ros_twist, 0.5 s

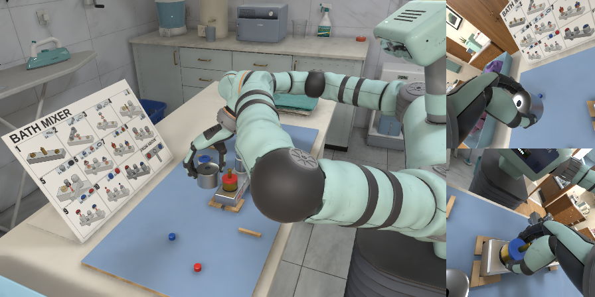R 549 -90 74, 0 -1 -100, -79 62 0, 34, tips 12 16 104, 20 63 105, 5 62 105. L 547 217 184, 0 0 -100, -79 -61 0, 43, tips 12 -12 104, 19 -66 105, 5 -69 105. Base. Camera 264 759 587, 36 -79 -50, -92 -40 -3

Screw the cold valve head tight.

right_twist: {linear: {x: -0.001, y: -0.001, z: 0.002}, angular: {x: 0.00, y: 0.00, z: -1.22}}
right_gripper: {position: 0.020}
right_thumb: {thumb_x: 0.000, thumb_y: 0.000, thumb_z: 0.000}
right_index: {index_x: 0.000, index_y: 0.000, index_z: 0.000}
right_middle: {middle_x: 0.000, middle_y: 0.000, middle_z: 0.000}
left_twist: {linear: {x: 0.000, y: 0.000, z: 0.000}, angular: {x: 0.00, y: 0.00, z: 0.00}}
left_gripper: {position: 0.028}
left_thumb: {thumb_x: 0.000, thumb_y: 0.000, thumb_z: 0.000}
left_index: {index_x: 0.000, index_y: 0.000, index_z: 0.000}
left_middle: {middle_x: 0.000, middle_y: 0.000, middle_z: 0.000}
cmd_vel: {linear: {x: 0.000, y: 0.000}, angular: {z: 0.000}}
